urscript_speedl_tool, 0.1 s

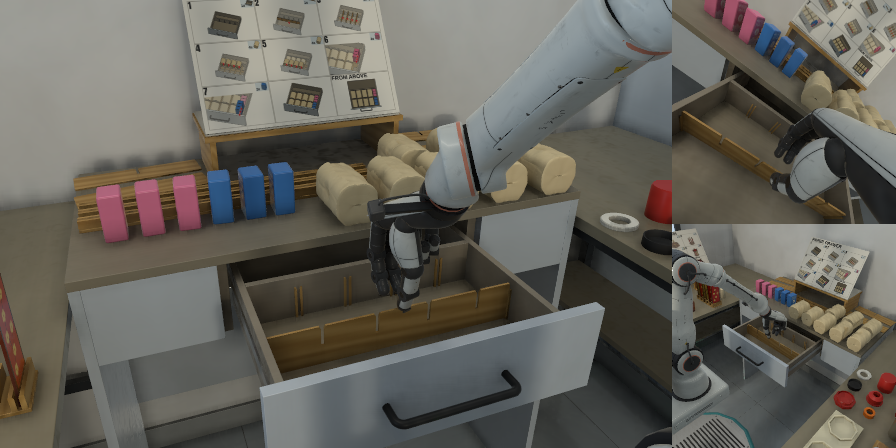R 87 479 733, 0 100 0, -34 0 94, 26, tips 22 43 177, 34 90 178, 9 90 178, -14 57 94, -30 56 85. Base. Camera 583, -1 44 90, 100 1 0

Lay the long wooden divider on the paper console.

speedl(in_tool([-0.002, -0.001, 0.028, 0.00, 0.00, 0.00]), a=5)
rq_move(206)
set_thumb([0.000, 0.000, 0.000])
set_index([0.000, 0.000, 0.000])
set_middle([0.000, 0.000, 0.000])
set_ring([0.000, 0.000, 0.000])
set_little([0.000, 0.000, 0.000])
set_base([0.000, 0.000, 0.00])
